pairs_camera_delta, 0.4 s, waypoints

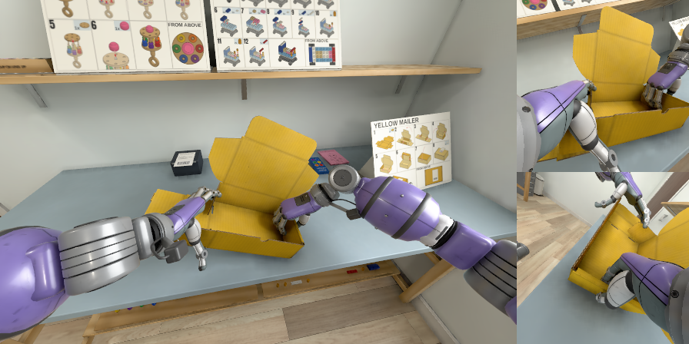R 89 178 522, -14 81 57, -99 -8 -13, 5, tips 15 38 123, 20 57 124, 5 59 123, -12 60 120. L -107 134 412, 35 61 71, -1 76 -65, 96, tips 16 37 105, 22 -131 106, 0 -134 106, -13 -131 105. Base. Head -6 35. Camera 478, 0 -81 -58

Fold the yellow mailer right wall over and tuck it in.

R: position x=+0 y=+2 z=+1 rotation rx=-0.2 ry=+0.3 rz=-0.3 grip=-5 thumb thumb_x=+4 thumb_y=+30 thumb_z=-16 index index_x=-1 index_y=-16 index_z=-7 middle middle_x=+0 middle_y=-7 middle_z=-3 ring ring_x=+0 ring_y=+0 ring_z=+0 | L: position x=+28 y=-5 z=-12 rotation rx=-0.8 ry=-1.4 rz=+11.4 thumb thumb_x=-1 thumb_y=-1 thumb_z=+1 index index_x=-2 index_y=+1 index_z=+1 middle middle_x=+5 middle_y=+5 middle_z=+3 ring ring_x=+0 ring_y=+0 ring_z=+0 | base forward=+0 left=+0 turn_left=+0.0
